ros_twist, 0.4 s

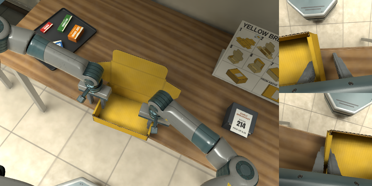R 557 -145 800, -1 0 -100, -11 99 0, 9. L 543 119 803, 0 -1 -100, -8 100 -1, 48. Base. Camera 165 -174 1861, 43 12 -89, 43 -90 9

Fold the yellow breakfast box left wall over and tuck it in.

right_twist: {linear: {x: 0.000, y: 0.000, z: 0.000}, angular: {x: 0.00, y: 0.00, z: 0.00}}
right_gripper: {position: 0.000}
left_twist: {linear: {x: -0.001, y: 0.009, z: -0.009}, angular: {x: 0.00, y: 0.00, z: 0.00}}
left_gripper: {position: 0.045}
cmd_vel: {linear: {x: 0.000, y: 0.000}, angular: {z: 0.000}}
